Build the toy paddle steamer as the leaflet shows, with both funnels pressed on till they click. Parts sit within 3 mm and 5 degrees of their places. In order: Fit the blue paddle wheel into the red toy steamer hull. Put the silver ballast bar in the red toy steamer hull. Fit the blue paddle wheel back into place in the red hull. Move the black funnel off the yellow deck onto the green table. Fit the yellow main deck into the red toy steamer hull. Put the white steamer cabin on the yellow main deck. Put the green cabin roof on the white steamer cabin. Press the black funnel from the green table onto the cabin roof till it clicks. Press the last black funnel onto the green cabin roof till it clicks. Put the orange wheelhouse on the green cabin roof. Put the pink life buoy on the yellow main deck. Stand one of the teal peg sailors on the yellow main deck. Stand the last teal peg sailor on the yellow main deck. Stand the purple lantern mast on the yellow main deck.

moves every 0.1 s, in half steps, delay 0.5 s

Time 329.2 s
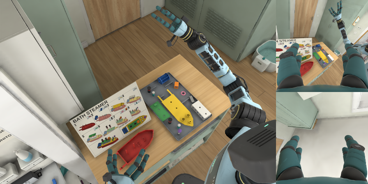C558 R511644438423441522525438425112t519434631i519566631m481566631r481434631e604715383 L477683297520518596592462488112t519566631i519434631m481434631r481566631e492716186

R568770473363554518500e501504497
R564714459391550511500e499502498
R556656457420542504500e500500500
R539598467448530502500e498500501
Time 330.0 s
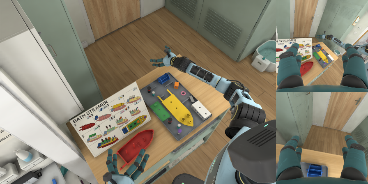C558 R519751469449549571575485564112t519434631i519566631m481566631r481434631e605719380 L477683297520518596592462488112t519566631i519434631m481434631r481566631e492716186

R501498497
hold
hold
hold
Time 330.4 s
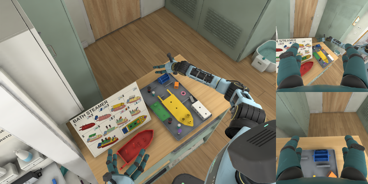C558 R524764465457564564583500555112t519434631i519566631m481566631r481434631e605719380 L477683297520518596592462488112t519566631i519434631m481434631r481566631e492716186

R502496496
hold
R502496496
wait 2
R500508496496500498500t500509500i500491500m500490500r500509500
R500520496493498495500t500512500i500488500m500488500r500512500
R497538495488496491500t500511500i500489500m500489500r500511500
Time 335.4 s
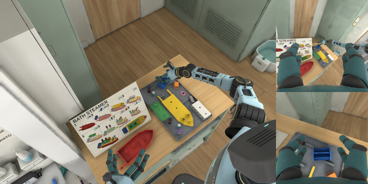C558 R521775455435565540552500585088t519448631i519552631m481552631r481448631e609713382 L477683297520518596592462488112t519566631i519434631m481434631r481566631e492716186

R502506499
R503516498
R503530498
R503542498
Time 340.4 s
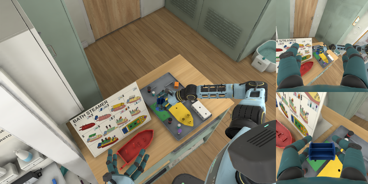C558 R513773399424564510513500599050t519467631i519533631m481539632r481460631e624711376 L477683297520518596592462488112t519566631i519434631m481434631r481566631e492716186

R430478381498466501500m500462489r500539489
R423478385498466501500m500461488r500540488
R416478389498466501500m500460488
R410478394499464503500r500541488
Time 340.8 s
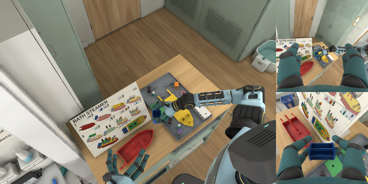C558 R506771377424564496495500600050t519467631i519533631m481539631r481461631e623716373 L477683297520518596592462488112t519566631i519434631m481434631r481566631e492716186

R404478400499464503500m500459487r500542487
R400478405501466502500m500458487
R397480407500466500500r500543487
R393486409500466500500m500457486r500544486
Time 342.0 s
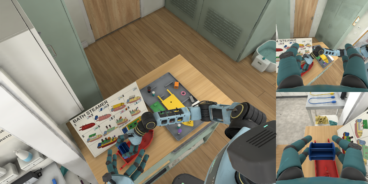C558 R460765325438564455442501581050t519467631i519533631m481539631r481461631e572733363 L477683297520518596592462488112t519566631i519434631m481434631r481566631e492716186

R499522498
hold
hold
hold
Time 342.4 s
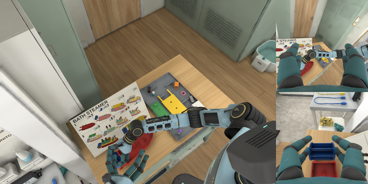C558 R449774316443564448433501574050t519467631i519533631m481539631r481461631e557732355 L476683297520518596592462488112t519566631i519434631m481434631r481566631e492716186

hold
hold
hold
R504498502
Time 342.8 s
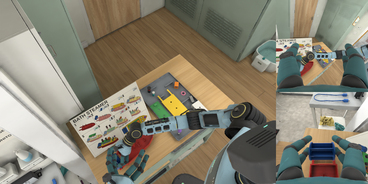C558 R449778315443564448432500574050t519467631i519533631m481539631r481461631e556732352 L477683297520518596592462488112t519566631i519434631m481434631r481566631e492716186

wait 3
R502504508
R501510513499500498500
R501510513
R502508508
hold
hold
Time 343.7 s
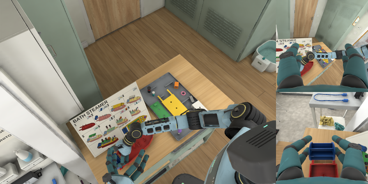C558 R449778315443564448432500574050t519467631i519533631m481539631r481461631e556732352 L477683297520518596592462488112t519566631i519434631m481434631r481566631e492716186

hold
hold
R503504501
R502508499501502502500
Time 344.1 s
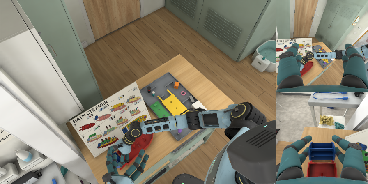C558 R448780317444564447432501574050t519467631i519533631m481539631r481461631e555732352 L476683297520518596592462488112t519566631i519434631m481434631r481566631e492716186

R502510499
R502512499
R503512501
R503512501
R503512501
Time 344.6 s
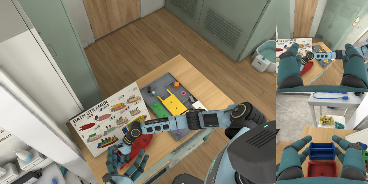C558 R449781317444564448433501574050t519467631i519533631m481539631r481461631e555732352 L477683297520518596592462488112t519566631i519434631m481434631r481566631e492716186

R503512501
R503514501
R503514501
R503512501
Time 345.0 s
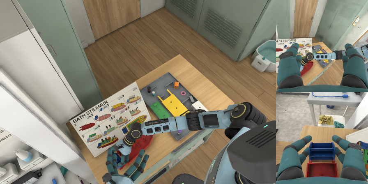C558 R448783317443564448433500574050t519467631i519533631m481539631r481461631e555732351 L477683297520518596592462488112t519566631i519434631m481434631r481566631e492716186

R503512501
R504512500
R504512500
R503512501
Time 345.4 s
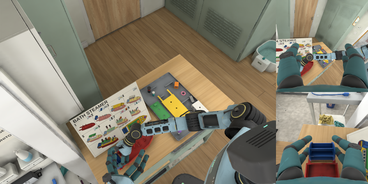C558 R448785317443564448433501574050t519467631i519533631m481539631r481461631e555732350 L477683297520518596592462488112t519566631i519434631m481434631r481566631e492716186

R503512501
R503512501
R503514501
R503512501
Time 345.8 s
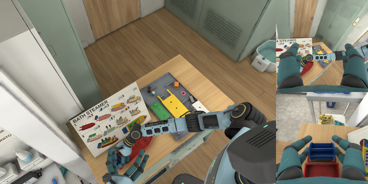C558 R448788317443564448433500574050t519467631i519533631m481539631r481461631e554732349 L477683297520518596592462488112t519566631i519434631m481434631r481566631e492716186

R503508501
R503498501
hold
hold
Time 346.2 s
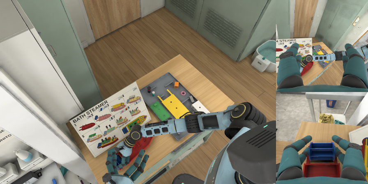C558 R448790317443564448433500574050t519467631i519533631m481539631r481461631e553732348 L477683297520518596592462488112t519566631i519434631m481434631r481566631e492716186

hold
hold
hold
Rt500490500i500510500m500463491r500537491
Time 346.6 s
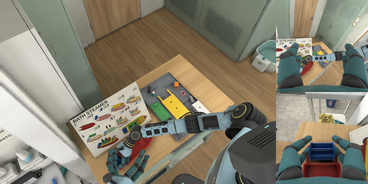C558 R448791317443564448433500574050t519467631i519533631m481539631r481461631e553732348 L477683297520518596592462488112t519566631i519434631m481434631r481566631e492716186

Rt500483500i500517500m500470495r500530495
Rm500472496r500528496
Rm500474496r500527496
Rm500476497r500525497
Rm500477498r500523498
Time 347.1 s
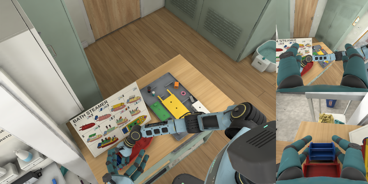C558 R448791317443564448433500574050t519467631i519533631m481539631r481461631e553732348 L477683297520518596592462488112t519566631i519434631m481434631r481566631e492716186

Rm500479498r500521498
Rm500481499r500519499
Rm500483499r500517499
Rm500485499r500515499
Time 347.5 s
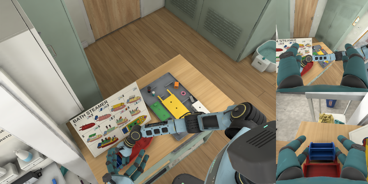C558 R448791317443564448433500574081t519451631i519548632m481540632r481460632e553732348 L477683297520518596592462488112t519566631i519434631m481434631r481566631e492716186

Rm500487499r500513499
Rm500489499r500511499
R503496501m500491499r500510499
R504482500m500493499r500508499
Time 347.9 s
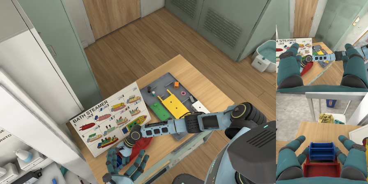C558 R448790317443564448433500574083t519450631i519550631m481540632r481460632e553732348 L477683297520518596592462488112t519566631i519434631m481434631r481566631e492716186

R510466506500504500500m500494500r500506500
R529456523502512499500m500496500r500504500
R551454542502524496500m500497500r500502500
R577464562502534496500m500499500r500500499
R590474573502540495500m500501500r500499500
R595484579503544494500m500502500r500497500
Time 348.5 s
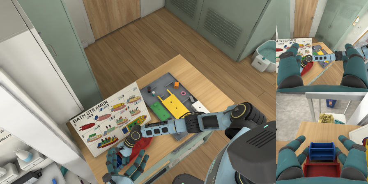C558 R448790317443564448433501574083t519450631i519550631m481541632r481460632e553732348 L476683297520518596592462488112t519566631i519434631m481434631r481566631e492716186

R596490581503546494500m500504500r500496500
R597494583503548494500m500506499r500494499
R597498583502548492500m500506499r500494499
R597500583502548492500m500505499
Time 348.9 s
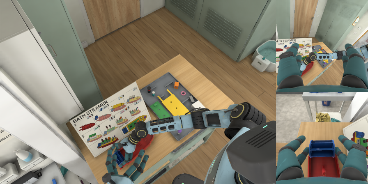C558 R455783323439566456442500582083t519450631i519550631m481541632r481459632e564735355 L476683297520518596592462488112t519566631i519434631m481434631r481566631e492716186

R597502583502548492500
R596502584502548492500
R596502584502548492500r500499500
R597502585501548490500
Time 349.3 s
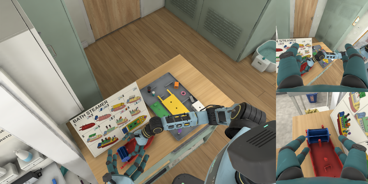C558 R471781337432569474465501594083t519450631i519550631m481545632r481455632e584738360 L477683297520518596592462488112t519566631i519434631m481434631r481566631e492716186

R597502585500548491500e574482481
R596502584500548491500e569480479
R596502584500548491500e562482476
R597502585500548491500e558484472
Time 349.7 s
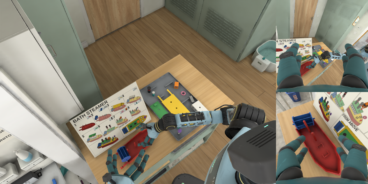C558 R487781351431572494492501600083t519450631i519550631m481549631r481451631e601737358 L477683297520518596592462488112t519566631i519434631m481434631r481566631e492716186

R597502585500548491500e552484470
R597502585498548492500e547484469
R597502585498550492500e540486468
R596502584497550490500e533490470
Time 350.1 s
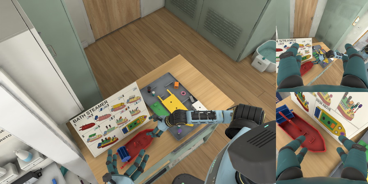C558 R502781366435575511519501598083t519450631i519550631m481550631r481450631e614734356 L477683297520518596592462488112t519566631i519434631m481434631r481566631e492716186

R598502585497550490500e526490474
R597502585495548491500e523492476
R597502585496548493500e518494478
R597504585494548494500e511498482
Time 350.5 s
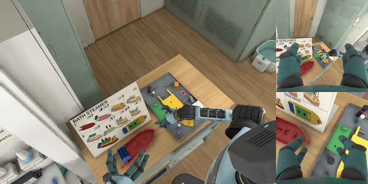C558 R518781380444578527544501590083t519450631i519550631m481550631r481450631e624731351 L477683297520518596592462488112t519566631i519434631m481434631r481566631e492716186

R598504585494550494500e507500487
R597504585494550494500e502502492
R595506582494548494500e497502499
R586508575494542494500e495504503
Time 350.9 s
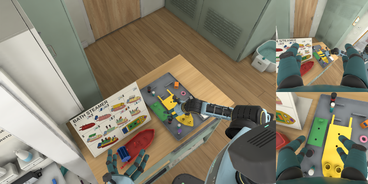C558 R534782395457581538567501574083t519450631i519550631m481550631r481450631e629729347 L477683297520518596592462488112t519566631i519434631m481434631r481566631e492716186

R575510563495536496500e493504504
R560512549496530498500e491504505
R544512537498522497500
R529510523499514498500
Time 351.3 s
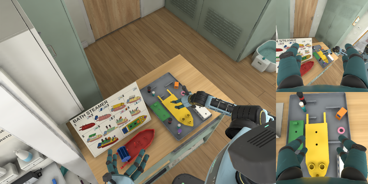C558 R550782409470584545585502553083t519450631i519550631m481550631r481450631e631728345 L477683297520518596592462488112t519566631i519434631m481434631r481566631e492716186

hold
R506502503
hold
hold
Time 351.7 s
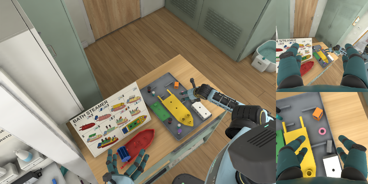C558 R563784421482586547594501533083t519450631i519550631m481550631r481450631e631729345 L477683297520518596592462488112t519566631i519434631m481434631r481566631e492716186

hold
hold
R502500496
hold
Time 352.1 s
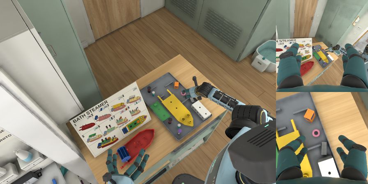C558 R566785424486587548596501527083t519450631i519550631m481550631r481450631e630729346 L477683297520518596592462488112t519566631i519434631m481434631r481566631e492716186

hold
R501500497
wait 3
R504500495496500498500t500507500i500493500m500491500r500508500
R508502493492502498500t500511500i500489500m500488500r500512500
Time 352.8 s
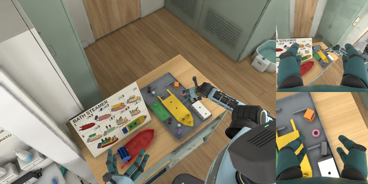C558 R566786424486587548596500527083t519450631i519550631m481550631r481450631e630729346 L477683297520518596592462488112t519566631i519434631m481434631r481566631e492716186

R512510493486502496500t500511500i500489500m500488500r500512500
R514518492484502495500t500511500i500489500m500488500r500512500
R512526493486500496500t500511500i500489500m500488500r500512500
R508532493t500512500i500488500m500488500r500512500
R504536495t500512500i500488500m500488500r500512500
R502536496t500506500i500489500m500495500r500505500
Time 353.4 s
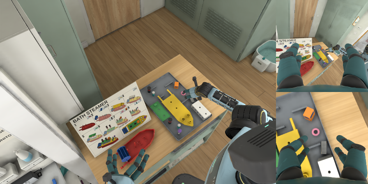C558 R567786423487588546596500527068t519458631i519543631m481541631r481458631e630729346 L477683297520518596592462488112t519566631i519434631m481434631r481566631e492716186

R502536499t500506500i500494500m500495500r500505500
R502536499t500504499i500495499m500496499r500505499
R502528499t500512496i500485495m500483495r500517495
R502518499500500500500t500504499i500493498m500495499r500506499e498500504
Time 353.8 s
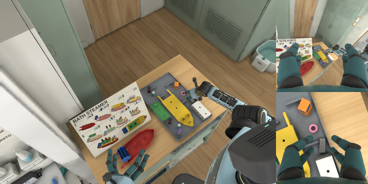C558 R568791422489591539596500526041t519472632i519530632m481528631r481472631e629729348 L477683297520518596592462488112t519566631i519434631m481434631r481566631e492716186

R501510497t500497501i500502501m500502501r500498501
Rt500494502m500505502r500495502
hold
R502498499
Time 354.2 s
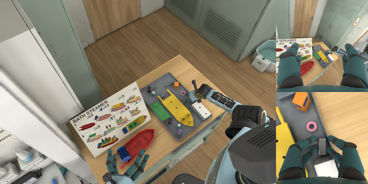C558 R569797422489591539596500526025t519480631i519521631m481521631r481479631e627731347 L477683297520518596592462488112t519566631i519434631m481434631r481566631e492716186

Rm500501500r500499500
Rm500500499r500500499
Rm500500499r500501500
Rt500505500i500495500m500495500r500505500
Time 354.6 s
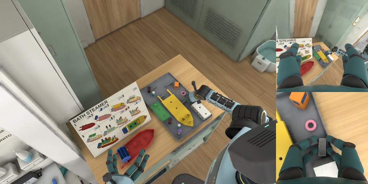C558 R569799422489591539596500526022t519480631i519519631m481520631r481480631e626731347 L477683297520518596592462488112t519566631i519434631m481434631r481566631e492716186

Rm500496501
Rt500505500i500494500r500505500
Rt500505500i500494500m500495500r500505500
Rt500505500i500495500m500500499r500500499
Rt500503499i500495498m500494498r500506498
Rt500511495i500482491m500479491r500521491
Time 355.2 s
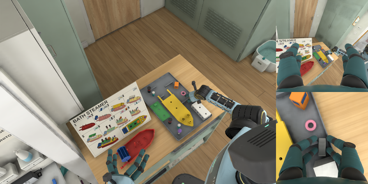C558 R569799422489591539596500526020t519482631i519518631m481518631r481482631e627731347 L477683297520518596592462488112t519566631i519434631m481434631r481566631e492716186

Rt500519489i500470481m500466481r500534481
Rt500522485i500467474m500459471r500541471
Rt500520487i500471477m500460472r500540472
Rm500460471r500540471
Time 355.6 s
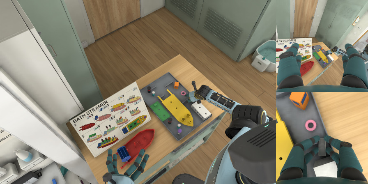C558 R569799422489591539596500526007t519488631i519512631m481517631r481483631e627731347 L477683297520518596592462488112t519566631i519434631m481434631r481566631e492716186

Rt500521486i500469474m500458468r500542468
Rm500457467r500543467
Ri500469473
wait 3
Ri500469474
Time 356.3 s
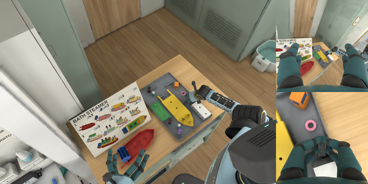C558 R569799422489591539596500526000t519494628i519503627m481515631r481486631e627731347 L477683297520518596592462488112t519566631i519434631m481434631r481566631e492716186

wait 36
R502482499
R499464498
R492440491500494500500
R483424482500486500500
R465420467500474500500e523476512
R448430453500462500500e522476518
R438450443500456500500e515480519
R433468439500452500500e509486520
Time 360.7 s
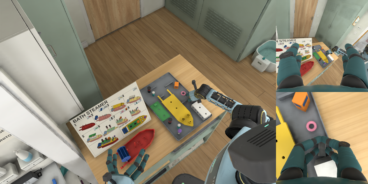C558 R568796422489591539596500526000t519494628i519503627m481515631r481486631e627730347 L477683297520518596592462488112t519566631i519434631m481434631r481566631e492716186

R431482438498452501500e501488522
R431490438498450501500
R432496437498450501500
R432500437500450500500
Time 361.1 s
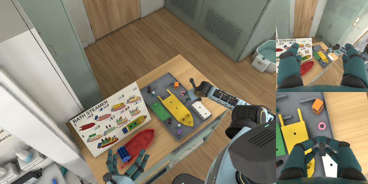C558 R562784417483591537591500541000t519494628i519503627m481515631r481486631e631727349 L477683297520518596592462488112t519566631i519434631m481434631r481566631e492716186

R431502438500450500500
R430504436498450501500
R431504438498450501500e475498537
R432504437498452501500e472498539
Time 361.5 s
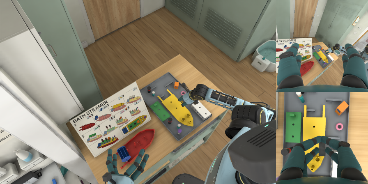C558 R550781406474591531576500565000t519494628i519503627m481515631r481486631e632725352 L477683297520518596592462488112t519566631i519434631m481434631r481566631e492716186

R432504437499452503500
R432502440499450503500
R432502440498450501500
R432502440500450500500
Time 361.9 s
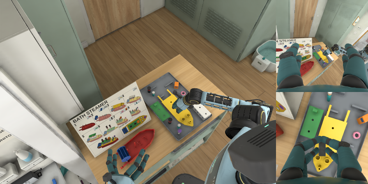C558 R538781396467592522555500583000t519494628i519503627m481515631r481486631e629725357 L477683297520518596592462488112t519566631i519434631m481434631r481566631e492716186

R431504438498450501500
R431504438498450501500
R431502438498450501500
R431502438499452503500
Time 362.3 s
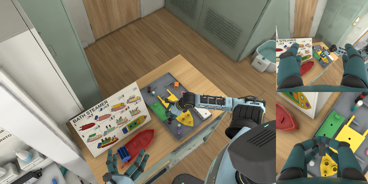C558 R526782386461591512530500595000t519494628i519503627m481515631r481486631e623725363 L477683297520518596592462488112t519566631i519434631m481434631r481566631e492716186

R431502438499452503500
R430502441501450502500
R429504439500450500500
R429506439500450500500
